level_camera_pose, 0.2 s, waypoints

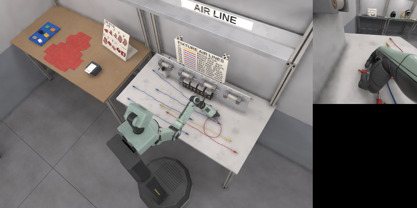R 243 1914 988, 41 87 28, 57 -1 -82, 12, tips 22 35 129, 23 79 131, 8 52 90, -13 48 80. Base. Camera 1925, -13 86 50, 99 15 0
R561979497541587528557499418012t500500500i500500500m500500500r500500500 B500500500

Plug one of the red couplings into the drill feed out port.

R561980497541587528557500418012m499500500r500499499
